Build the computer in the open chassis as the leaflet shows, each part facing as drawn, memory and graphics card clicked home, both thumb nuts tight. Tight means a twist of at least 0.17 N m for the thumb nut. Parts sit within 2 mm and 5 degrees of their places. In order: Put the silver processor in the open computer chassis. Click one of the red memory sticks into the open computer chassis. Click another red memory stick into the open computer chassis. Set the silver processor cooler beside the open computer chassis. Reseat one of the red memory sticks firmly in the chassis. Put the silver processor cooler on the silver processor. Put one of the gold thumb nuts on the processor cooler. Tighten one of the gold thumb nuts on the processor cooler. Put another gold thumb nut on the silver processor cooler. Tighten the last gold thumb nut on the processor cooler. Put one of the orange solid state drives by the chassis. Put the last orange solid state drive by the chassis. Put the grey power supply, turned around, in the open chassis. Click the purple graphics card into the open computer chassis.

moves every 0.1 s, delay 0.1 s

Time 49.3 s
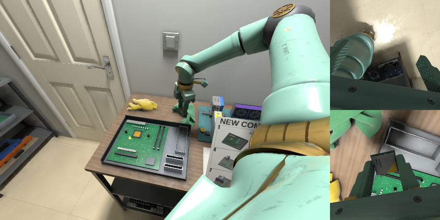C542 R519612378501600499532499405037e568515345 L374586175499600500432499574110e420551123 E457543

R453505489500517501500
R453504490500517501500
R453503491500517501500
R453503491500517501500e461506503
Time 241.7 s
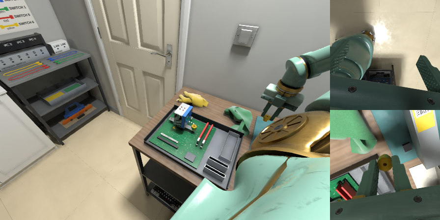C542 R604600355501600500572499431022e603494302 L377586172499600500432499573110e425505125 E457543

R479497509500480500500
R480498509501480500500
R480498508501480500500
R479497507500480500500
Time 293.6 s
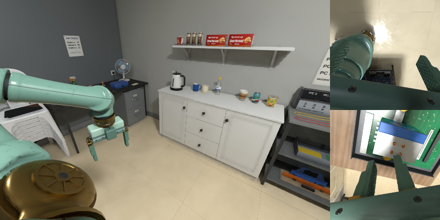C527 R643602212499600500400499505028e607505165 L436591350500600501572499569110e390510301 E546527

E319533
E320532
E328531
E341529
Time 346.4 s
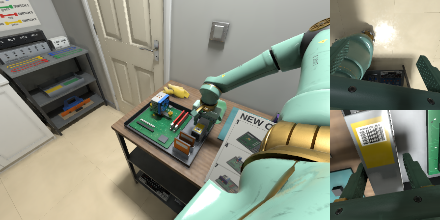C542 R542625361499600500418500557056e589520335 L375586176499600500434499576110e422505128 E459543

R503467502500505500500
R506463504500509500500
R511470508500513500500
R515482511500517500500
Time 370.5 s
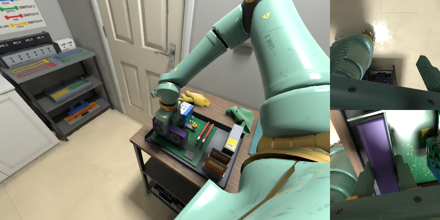C542 R502615352500600501557500582033e552507344 L375586176499600500434499576110e422505128 E459543

hold
R500500500
R500501500
R500502500
R500502500
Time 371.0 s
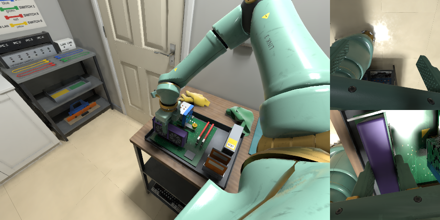C542 R502615352500600501557500582033e551507344 L375586176499600500434499576110e422505128 E459543

R500502500
R501502499
R501502499
R500502500
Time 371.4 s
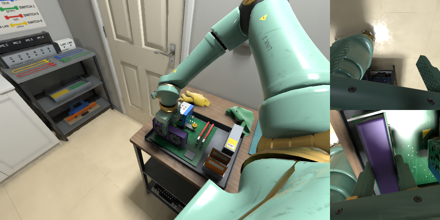C542 R502617351500600501557500582033e551508345 L375586176499600500434499576110e422505128 E459543

R500501500
hold
hold
hold
R500500500
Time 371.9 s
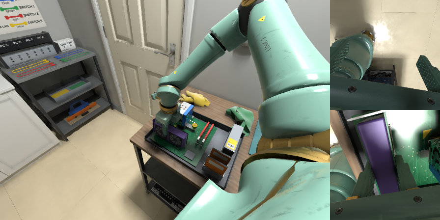C542 R502618352500600501557500582033e551508345 L375586176499600500434499576110e422505128 E459543

R500501500
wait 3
R501499500
R501500500
hold
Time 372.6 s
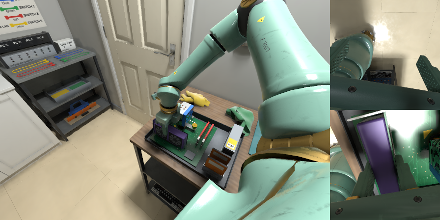C542 R502618352500600500557500582033e550508345 L375586176499600500434499576110e422505128 E459543

hold
R501501500
R501502499
hold
hold
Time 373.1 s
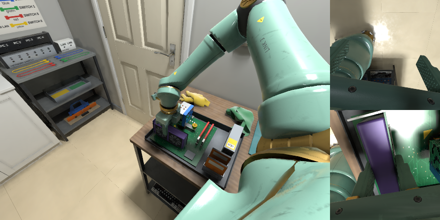C542 R502618352500600501557499582033e550509345 L375586176499600500434499576110e422505128 E459543

R501503500
R501503500
hold
hold
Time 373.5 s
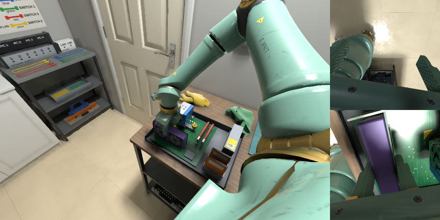C542 R502619352500600501557499582033e550509346 L375586176499600500434499576110e422505128 E459543

R501505500
R501506499
hold
hold
R501507499
R501508499
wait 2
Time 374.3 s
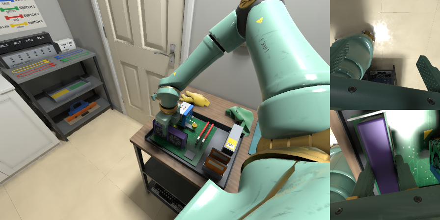C542 R501619352500600501557499582033e550509346 L375586176499600500434499576110e422505128 E459543

R501506499
R500504499
R500502499
R500500499
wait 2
R500499499500500500508
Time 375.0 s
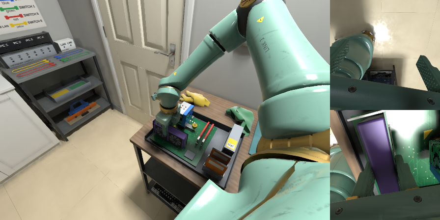C542 R502619352500600501557499582033e550509345 L375586176499600500434499576110e422505128 E459543

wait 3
R500498499
R500497499
R500496499
R500495499
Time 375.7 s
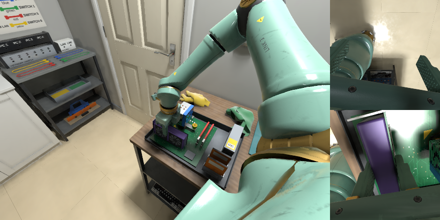C542 R502618351500600501557499582033e550508345 L375586176499600500434499576110e422505127 E459543

R500495499
hold
R500495499
R500495499
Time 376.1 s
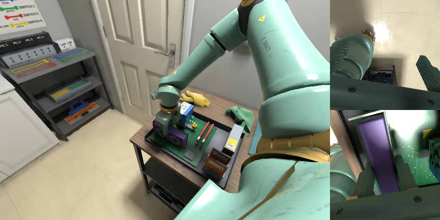C542 R502618351500600501557499582033e550508345 L375586176499600500434499576110e422505128 E459543

hold
hold
R500496499
hold
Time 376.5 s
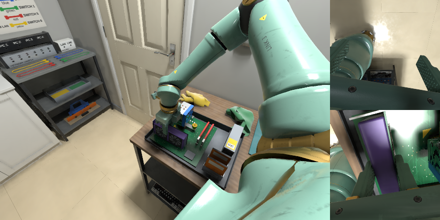C542 R502617351500600501557499582033e551508345 L375586176499600500434499576110e422505128 E459543

R499496499
R499496499
R499495499
hold
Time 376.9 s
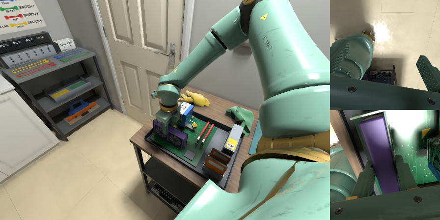C542 R502616351500600501557499582033e551507344 L375586176499600500434499576110e422505128 E459543

hold
R500498499
hold
R500497499
hold
R500499499500500500517
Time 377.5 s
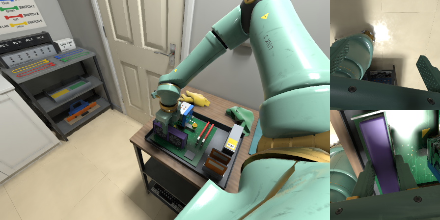C542 R502616351500600501557499582033e551507344 L375586176499600500434499576110e422505128 E459543

hold
hold
hold
hold
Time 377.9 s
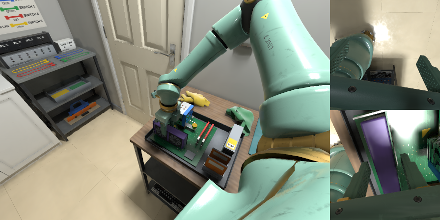C542 R502616351500600501557499582050e551507344 L375586176499600500434499576110e422505128 E459543

R500499500
hold
R500498500500500500503
R501497500500500500505
R501494500
